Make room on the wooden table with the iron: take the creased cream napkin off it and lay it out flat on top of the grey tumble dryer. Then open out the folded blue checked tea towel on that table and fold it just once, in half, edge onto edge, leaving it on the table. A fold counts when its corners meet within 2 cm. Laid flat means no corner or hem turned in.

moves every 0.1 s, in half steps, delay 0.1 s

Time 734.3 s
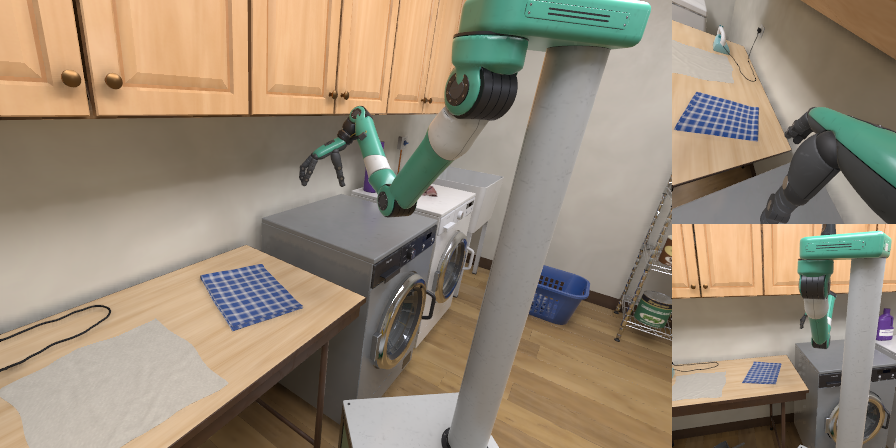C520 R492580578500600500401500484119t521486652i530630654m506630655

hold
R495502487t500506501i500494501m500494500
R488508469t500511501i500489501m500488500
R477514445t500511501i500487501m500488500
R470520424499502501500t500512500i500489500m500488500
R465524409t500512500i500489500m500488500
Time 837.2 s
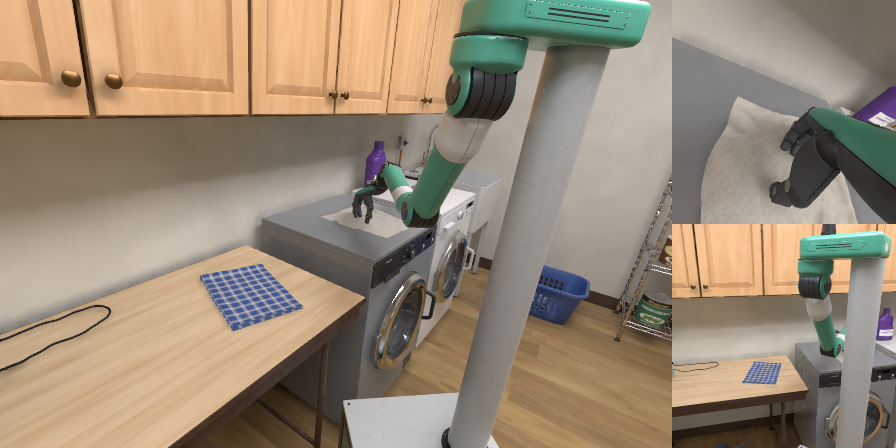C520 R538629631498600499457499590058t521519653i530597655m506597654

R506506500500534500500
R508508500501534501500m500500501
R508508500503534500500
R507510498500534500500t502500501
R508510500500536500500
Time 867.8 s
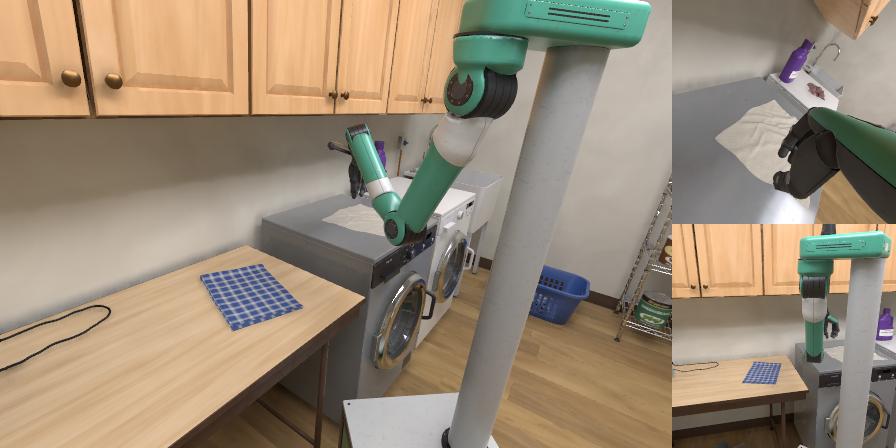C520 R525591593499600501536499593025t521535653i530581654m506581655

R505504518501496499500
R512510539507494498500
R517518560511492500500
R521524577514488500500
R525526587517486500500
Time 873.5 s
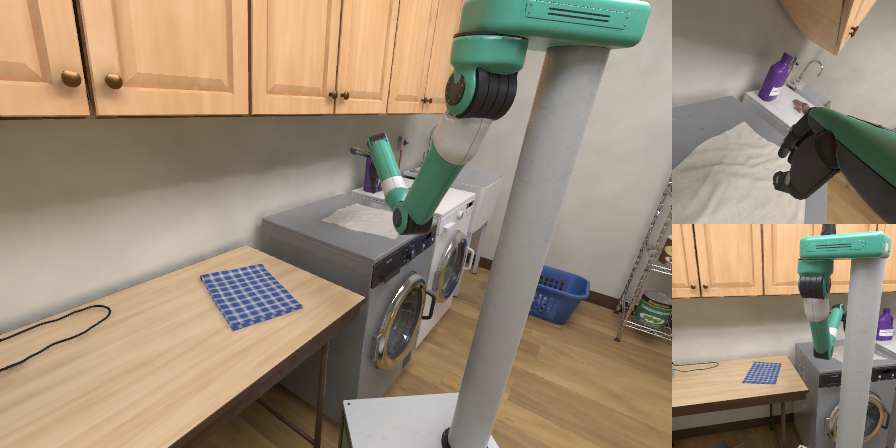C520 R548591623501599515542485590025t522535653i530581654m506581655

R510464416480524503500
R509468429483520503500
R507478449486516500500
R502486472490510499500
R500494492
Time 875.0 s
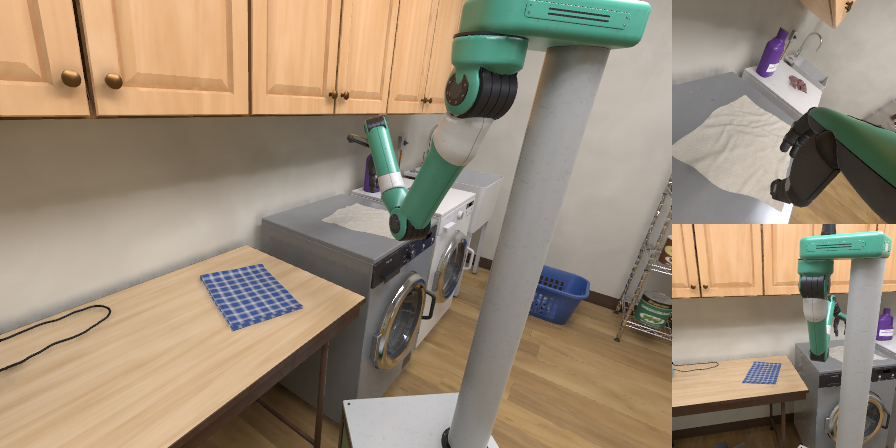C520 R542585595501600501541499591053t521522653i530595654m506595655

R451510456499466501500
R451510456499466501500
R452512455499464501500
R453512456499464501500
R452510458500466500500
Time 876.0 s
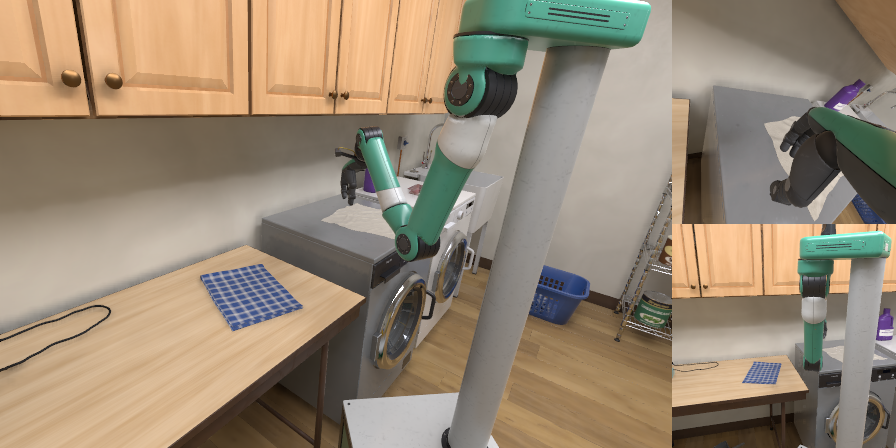C520 R514591571501600501475500597053t522521653i530595654m506595655

R452516455499466501500
R451518456499466501500
R451520453499466501500
R451520453499466501500
R453520456499464501500
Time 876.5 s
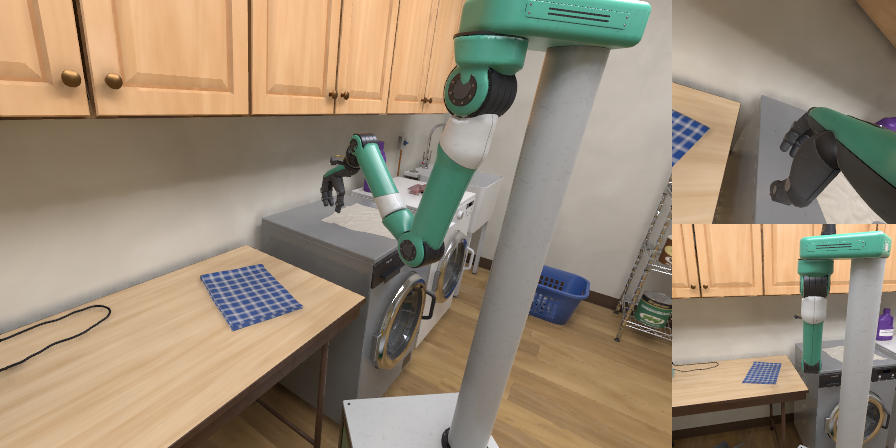C520 R500596558500600500445500583053t522521653i530595654m506595655

R455520457499464501500
R455522457499466501500
R456522459499466501500
R456524459499466501500
R456524459499466501500
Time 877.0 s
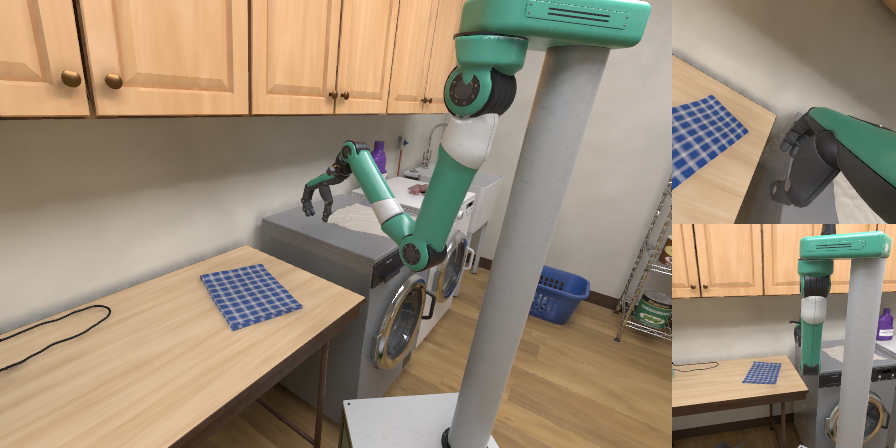C520 R487602546500600500420500560053t522521653i530595654m506595655

R458526457499466501500
R458528457499466501500
R456528459500466500500
R456528459500466500500
R456530456499466501500
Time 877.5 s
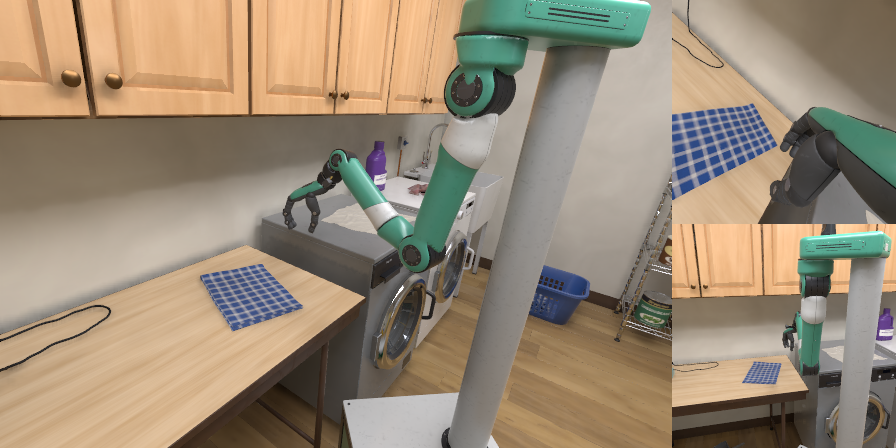C520 R474610534501600500405501530053t522521653i530595654m506595655

R456530456499466501500
R455528457499466501500
R455528457499466501500
R456530456499464501500
R456530456499464501500
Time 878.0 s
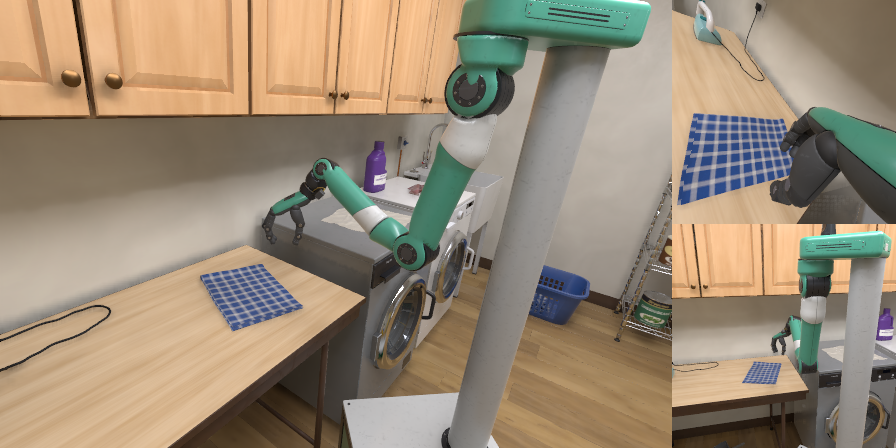C520 R462619522500600500400500497053t522521653i530595654m506595655

R458528457499466501500
R455528457499466501500
R455530457500466500500
R458528457501466501500
R459526459499468501500
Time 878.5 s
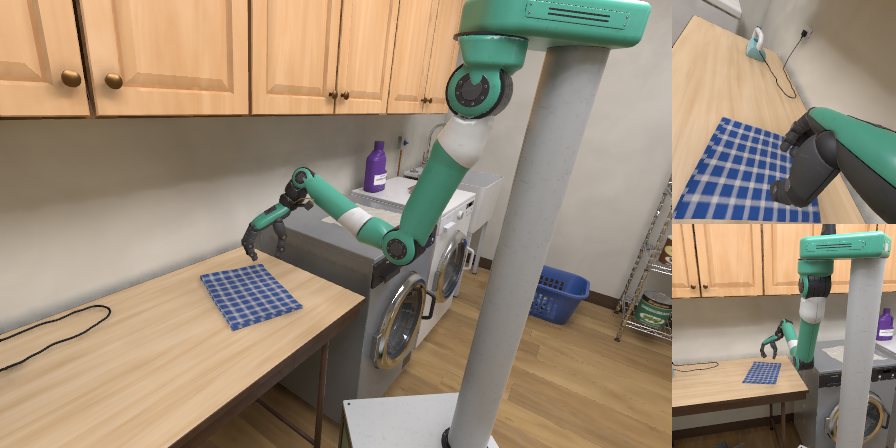C520 R449627510501600500407501463053t522521653i530595654m506595655

R461524463499470501500
R469520471499476501500
R481514479499484501500
R490506490
hold
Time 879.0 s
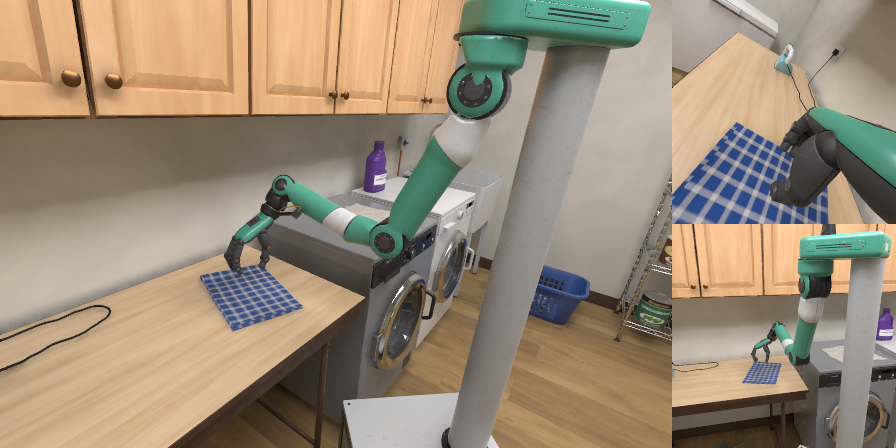C520 R441633502500600500418500443053t522521653i530595654m506595655

R501500499500500500500
hold
R500502500
R503514500
R507528498
R510546495499498499500
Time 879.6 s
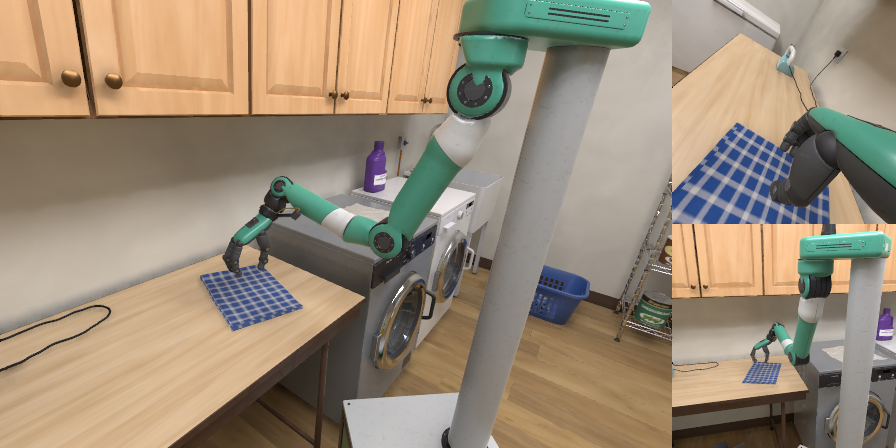C520 R441635501500600500418500443053t522521653i530595654m506595655

R511556494
R513560493497498500500
R514558494
R510548495500498500500
R507534496500498500500
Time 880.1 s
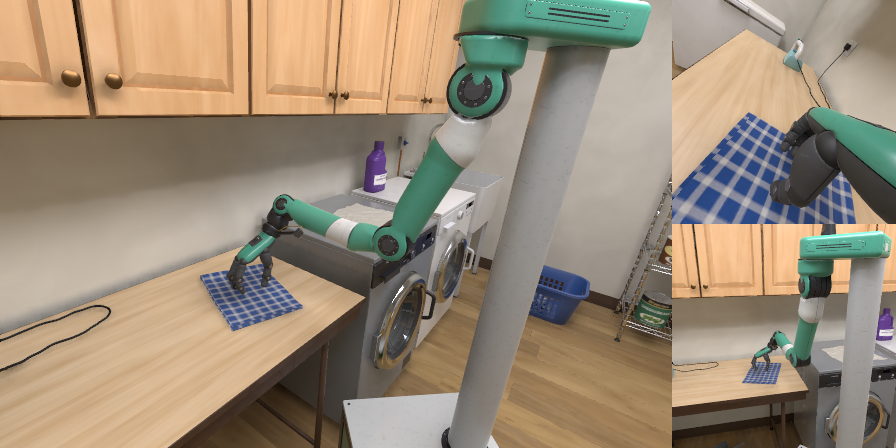C520 R444650499501600498419499442053t522521653i530595654m506595655

R503524500
R501518501
R500510500
hold
hold
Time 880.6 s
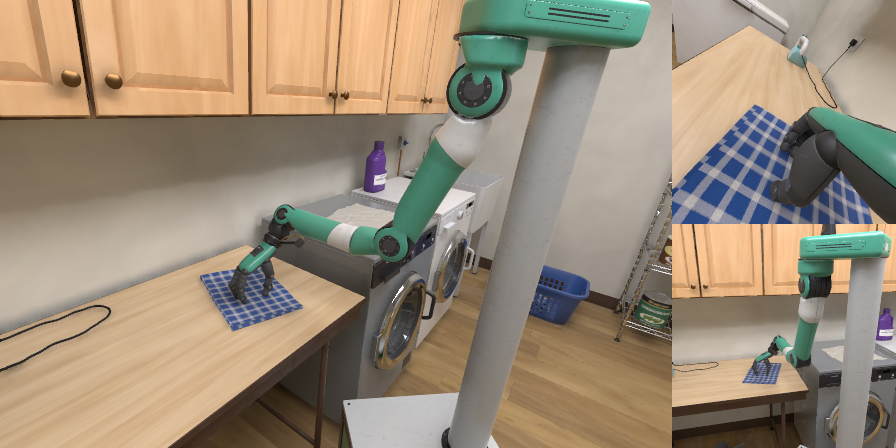C520 R445656499501600498419499441053t521521653i530595654m506595655

R500500500
hold
R496504496500504500500
R490504488500510500500m499501500
R484504479500518500500
R478506471500526500500
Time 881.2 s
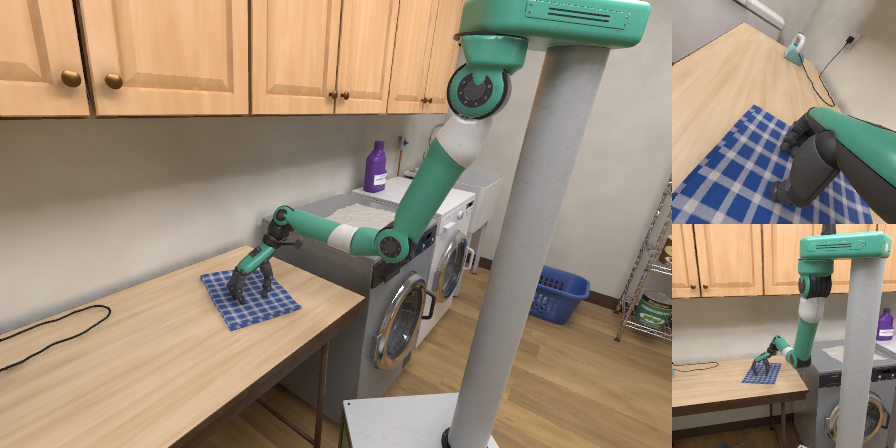C520 R443656497501600498415499448054t521520653i529595654m506594654

R475506465500532500500m500502500
R474506464499536501500
R474508464499536501500m500503501
R474508464500536500500i501502500m500503501
R471506467500534500500t502502500
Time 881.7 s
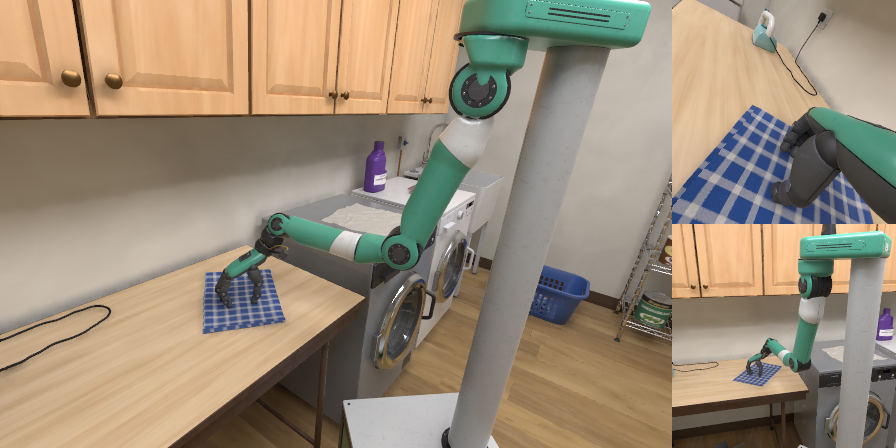C520 R435656488500600498402500478054t520520653i530594654m506594654

R469506468499534501500t503502501i501502501
R467508471499536501500
R467508474499536501500m500503502
R464508477500536500500t503502500
R463508478501536501500i500502500
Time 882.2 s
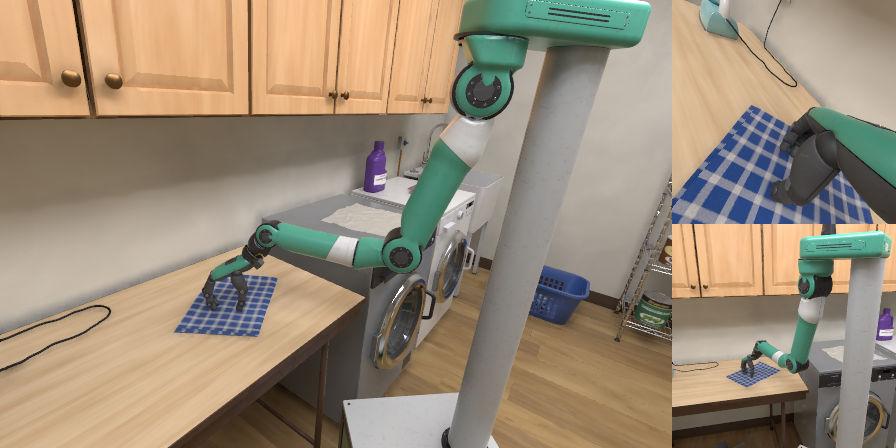C520 R425656482500600498401500512053t521521654i530595655m506595655

R460506481500534503500
R460506484499534501500t503501500
R457508484500536500500
R460506484500536500500m500503500
R464508485500532500500
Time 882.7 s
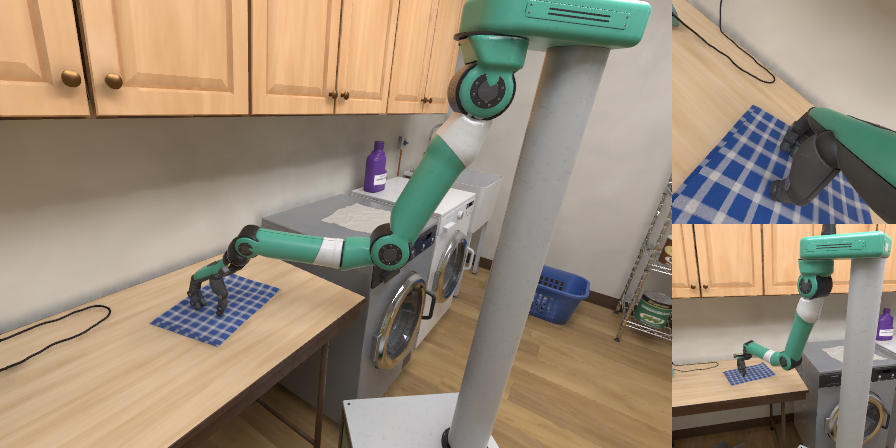C520 R414656478498600498410499544053t522521654i530596655m506595655

R470508488500526500500
R483506492500514500500t502500500
Rm500503501
R500506497t501500500
hold
Rt501499500i500500499m500502501
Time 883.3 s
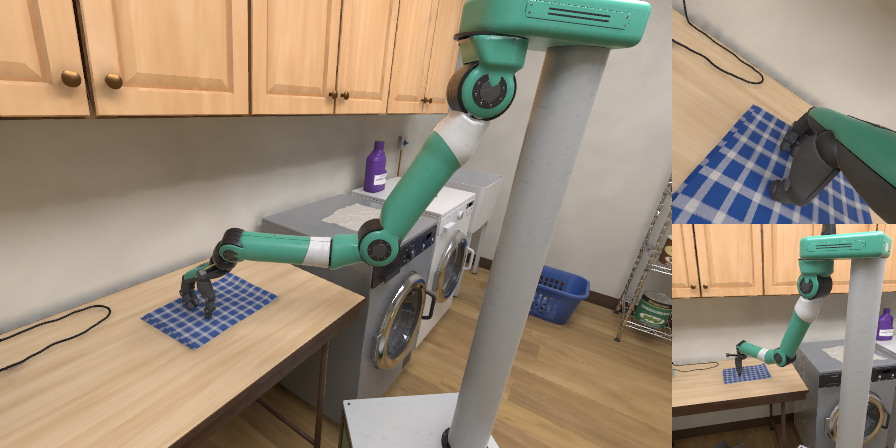C520 R410656476498600499416499554054t522522653i530596655m506596655

R500502500t501496500i500503500m500505501
R500486497500490500500t501494500i500504500m500507501
R498470496501480499500t501493500m500507500
R496468493501474499500t499497500i500501500m500501499
R494478489500470500500t499500500m500498499
R495488490500468500500m500497500
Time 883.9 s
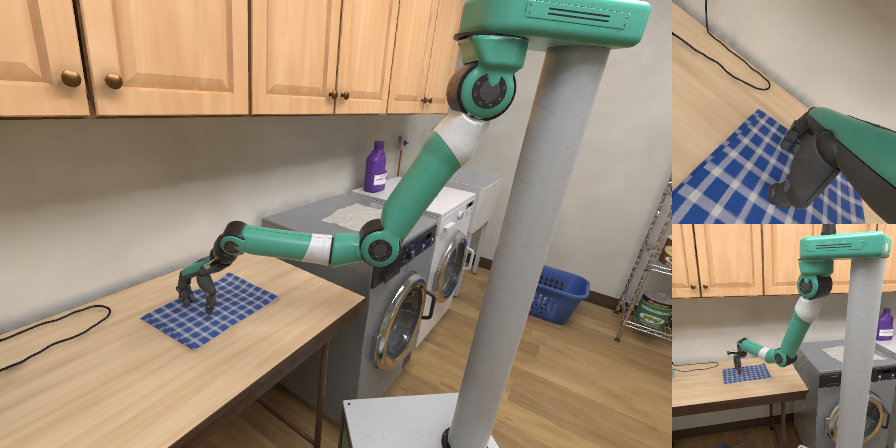C520 R409650475499600500408499540065t522515653i530600655m506602655

R496494493499468501500m500498500
R496496493499468501500
R497496494497468500500
R497496494497468500500
R496498493499466501500
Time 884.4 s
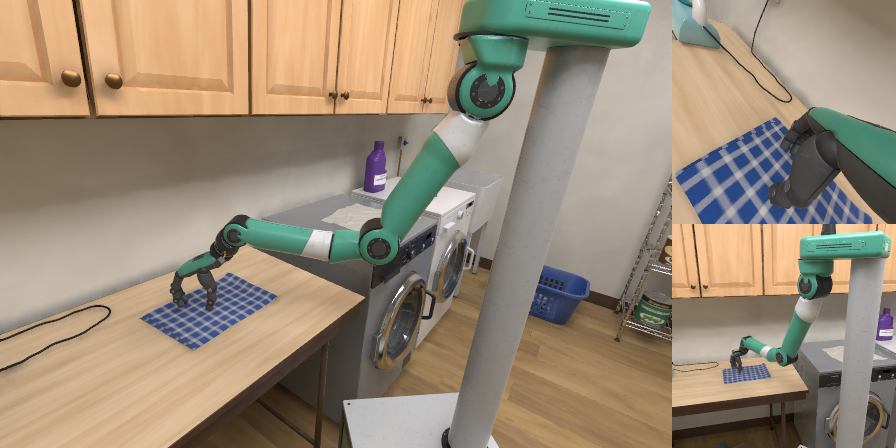C520 R408649473499600499400499510062t522516653i530600655m506600655

R497500492500466500500
R495500490499468499500
R494498492497468500500
R495498490497468500500
R495498490499468501500
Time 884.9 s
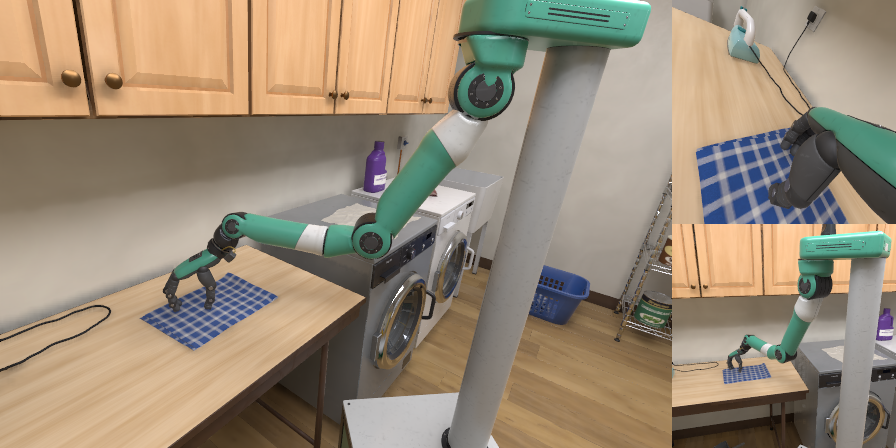C520 R407649470499600498403499477062t522517653i530600655m506600655

R495498490499468501500
R494498492499468499500
R494498492499468499500
R497500492497466500500
R497500492499466501500
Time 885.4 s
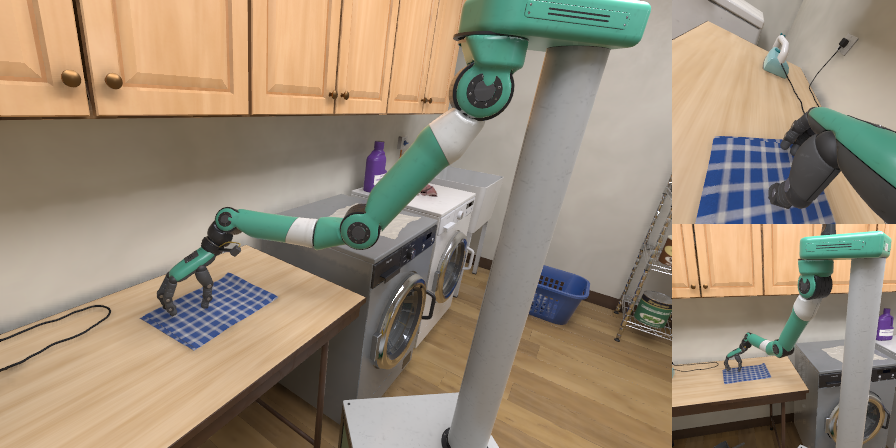C520 R405649467500600497415498448062t522517653i530600655m506600655

R496500493499468501500
R497504494499468499500
R496516493499468499500
R494526492500472500500
R497526494500482500500
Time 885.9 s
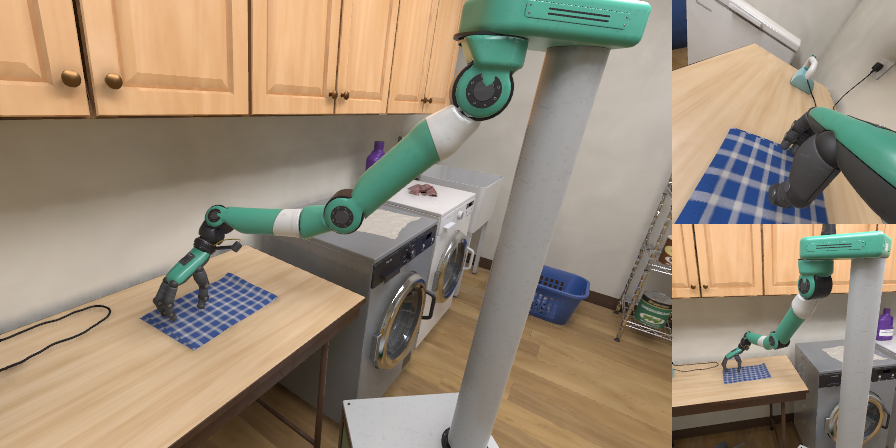C520 R404651465500600496435497424062t522517653i530600655m506600655

R499522499500490500500
R501518501
R500510500
R500506500
hold
